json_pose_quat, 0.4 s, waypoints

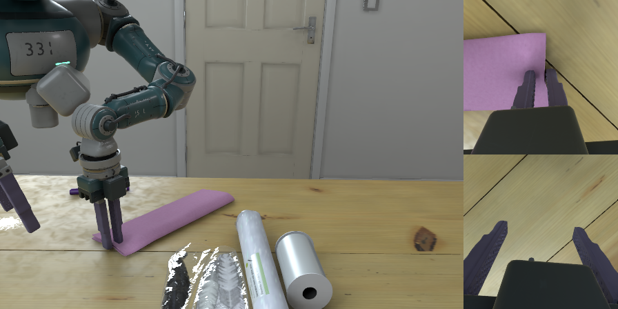R 314 -149 137, 1 31 -95, 100 -4 0, 80. L 289 17 15, 0 8 -100, 8 -99 -8, 13. Camera 960 -378 452, -65 69 -33, 72 69 2
{"right": {"position": [0.314, -0.149, 0.137], "rotation": [0.108, -0.711, -0.686, -0.111], "gripper": 0.080}, "left": {"position": [0.289, 0.017, 0.015], "rotation": [0.038, -0.999, -0.038, 0.000], "gripper": 0.013}}

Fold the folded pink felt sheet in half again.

{"right": {"position": [0.313, -0.149, 0.137]}, "left": {"position": [0.287, 0.021, 0.013], "rotation": [-0.011, -0.999, -0.039, -0.003], "gripper": 0.009}}
